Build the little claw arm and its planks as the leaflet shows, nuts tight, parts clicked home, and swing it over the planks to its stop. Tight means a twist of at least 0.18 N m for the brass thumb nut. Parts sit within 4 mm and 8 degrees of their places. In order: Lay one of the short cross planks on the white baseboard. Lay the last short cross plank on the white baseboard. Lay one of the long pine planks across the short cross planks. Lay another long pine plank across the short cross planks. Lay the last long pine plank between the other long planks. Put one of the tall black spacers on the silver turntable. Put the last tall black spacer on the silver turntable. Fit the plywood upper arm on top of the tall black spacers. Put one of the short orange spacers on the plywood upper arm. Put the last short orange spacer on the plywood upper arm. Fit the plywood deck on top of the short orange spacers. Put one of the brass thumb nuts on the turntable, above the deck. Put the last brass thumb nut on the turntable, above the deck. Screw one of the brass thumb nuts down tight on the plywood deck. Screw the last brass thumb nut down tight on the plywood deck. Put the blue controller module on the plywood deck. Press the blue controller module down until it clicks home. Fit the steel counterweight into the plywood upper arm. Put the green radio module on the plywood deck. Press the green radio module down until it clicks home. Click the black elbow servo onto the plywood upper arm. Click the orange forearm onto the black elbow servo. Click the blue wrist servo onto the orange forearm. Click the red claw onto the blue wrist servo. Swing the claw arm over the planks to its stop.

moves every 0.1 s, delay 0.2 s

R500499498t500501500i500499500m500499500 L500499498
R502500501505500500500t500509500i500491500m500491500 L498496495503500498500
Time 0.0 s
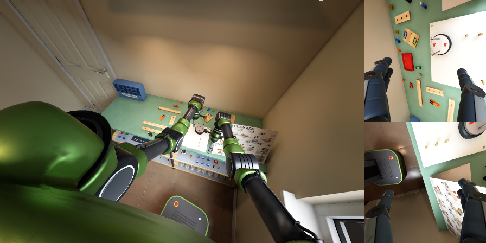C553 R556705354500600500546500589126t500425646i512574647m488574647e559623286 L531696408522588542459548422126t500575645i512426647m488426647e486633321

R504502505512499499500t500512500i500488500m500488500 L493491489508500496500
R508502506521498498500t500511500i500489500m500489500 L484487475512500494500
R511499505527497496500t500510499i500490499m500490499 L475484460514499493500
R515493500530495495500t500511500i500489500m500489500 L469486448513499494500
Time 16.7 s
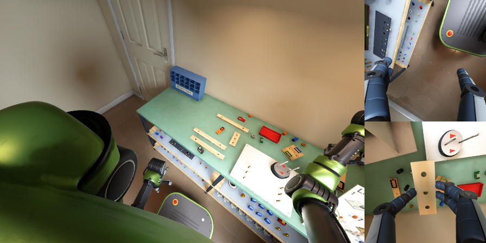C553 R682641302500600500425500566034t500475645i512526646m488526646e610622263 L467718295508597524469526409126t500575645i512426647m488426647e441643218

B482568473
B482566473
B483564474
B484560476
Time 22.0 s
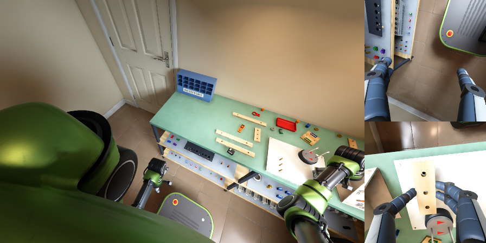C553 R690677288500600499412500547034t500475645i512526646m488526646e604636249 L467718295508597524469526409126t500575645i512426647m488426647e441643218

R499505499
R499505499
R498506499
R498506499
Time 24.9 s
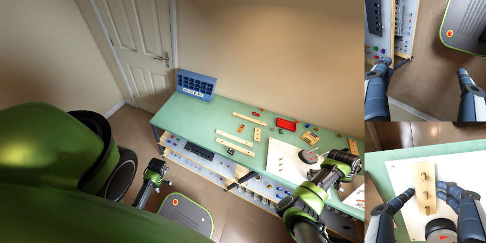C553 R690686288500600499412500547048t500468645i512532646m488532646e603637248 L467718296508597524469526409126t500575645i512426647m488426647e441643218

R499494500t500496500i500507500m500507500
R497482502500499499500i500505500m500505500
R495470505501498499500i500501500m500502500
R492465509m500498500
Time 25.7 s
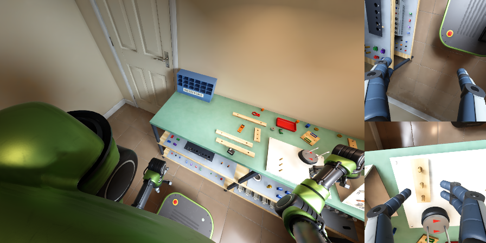C553 R688676291501600500411500545058t500463645i512538646m488538646e603636249 L467718296508597524469526409126t500575645i512426647m488426647e441643218

hold
hold
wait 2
R499500499
hold
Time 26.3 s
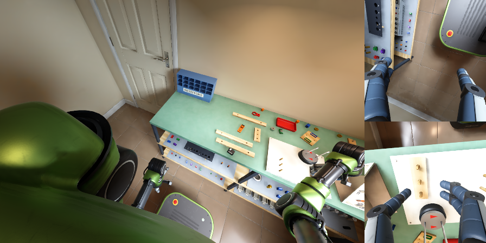C553 R688674292500600500410500544057t500463645i512537646m488537646e603636250 L467718295508597524469526409126t500575645i512426647m488426647e441643218

hold
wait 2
B502504500
B506512500
B512522500
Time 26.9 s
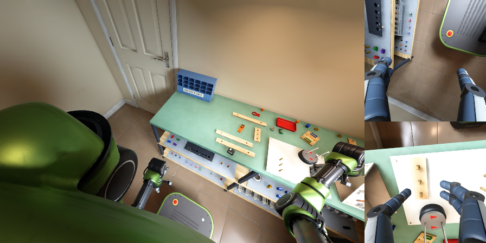C553 R688674292500600500410500544057t500463645i512537646m488537646e603636251 L467718296508597524469526409126t500575645i512426647m488426647e440643218

B518531500
B523540500
B526547499
B529553499
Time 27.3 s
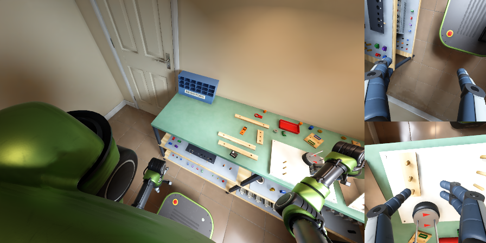C552 R687674293500600500410500544057t500463645i512537646m488537646e601636254 L466717296508597525469526409126t500575645i512426647m488426647e439643221

B532557499
B533560500
B533560500
B533559500
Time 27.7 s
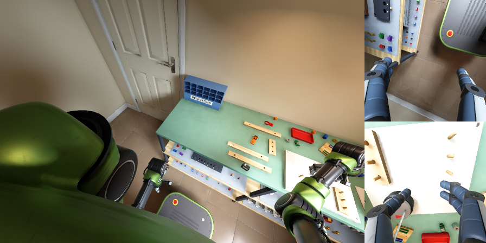C553 R687674292500600500410500544057t500463645i512537646m488537646e601636254 L467718296508597525469526409126t500575645i512426647m488426647e439643221

B532556499
B529552499
B525546500
B521538500
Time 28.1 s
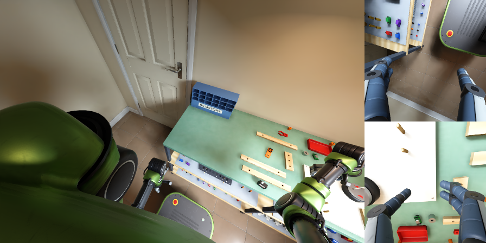C553 R688674291500600499410501544057t500463645i512537646m488537646e602636252 L467718295508597524469526408126t500575645i512426647m488426647e439643220

B516530500
B511520500
B505510500
hold
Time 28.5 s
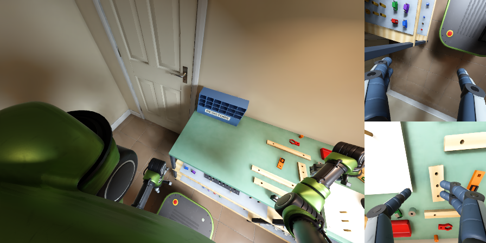C553 R688674291501600499410501544057t500463645i512537646m488537646e604636249 L467718295508597524469526408126t500575645i512426647m488426647e442643216

hold
hold
hold
hold
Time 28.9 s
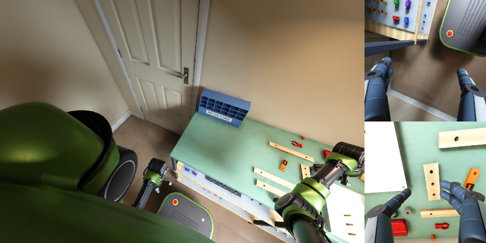C553 R688674291500600500410500544057t500463645i512537646m488537646e603636250 L467717295508597524469526409126t500575645i512426647m488426647e441643218

hold
hold
hold
R494503507500498500500
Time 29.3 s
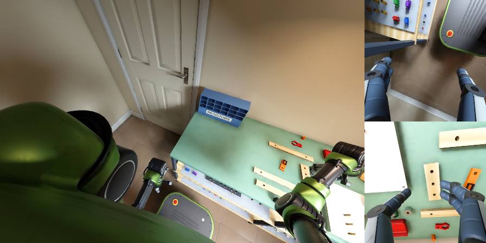C553 R688674292500600500410501544057t500463645i512537646m488537646e603636250 L467718295508597524469526409126t500575645i512426647m488426647e441643217

R490507515500496500500
R488512518500495500500
R490514515501496500500
R494510508
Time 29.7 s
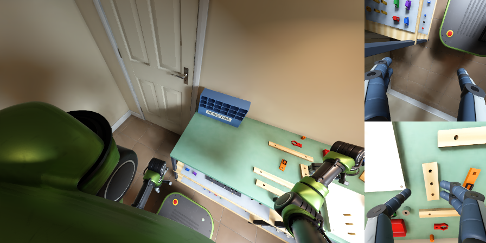C553 R686676295500600499409500542057t500463645i512537646m488537646e602636251 L467718296508597524469526409126t500575645i512426647m488426647e441643218

R497505503
hold
hold
hold
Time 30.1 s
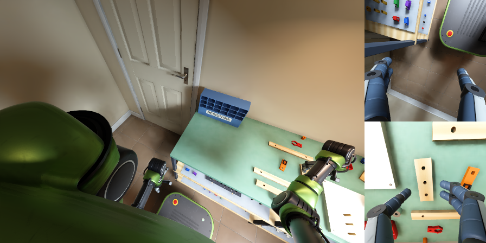C553 R684679298500600500408500540057t500463645i512537646m488537646e601637251 L467718295508597524469526409126t500575645i512426647m488426647e441643218

R499509499
R500519498
R500524498499500500500
R500522498
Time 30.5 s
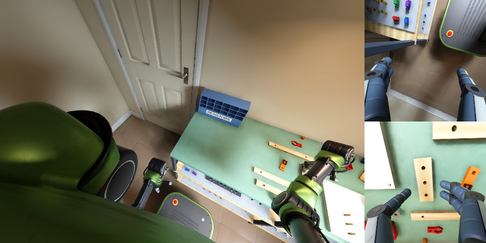C553 R684682298500600500408500539057t500463645i512537646m488537646e601637251 L467718295508597524469526409126t500575645i512426647m488426647e441643218

R499517499
R499513499
hold
R499503499
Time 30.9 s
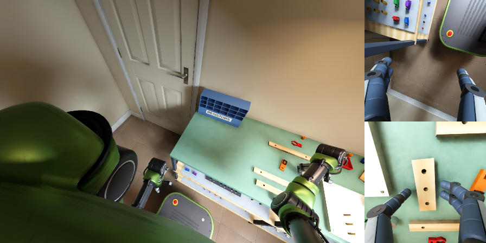C553 R684689297500600499408500539057t500463645i512537646m488537646e600637251 L467718295508597524469526409126t500575645i512426647m488426647e441643218

hold
Rt500504500i500496500m500496500
Rt500505500i500495500m500495500
hold
Rt500505500i500495500m500495500
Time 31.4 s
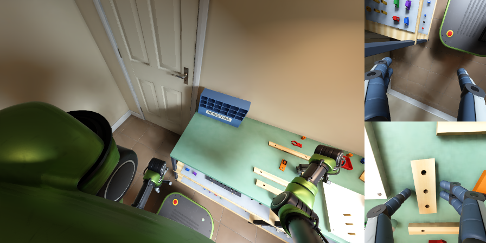C553 R684690297500600500408500539055t500464645i512536646m488536646e600637251 L467718295508597524469526409126t500575645i512426647m488426647e441643218

Rt500504500i500495500m500495500
Rt500504500
Rt500504500i500495500m500495500
Rt500504500i500495500m500496500
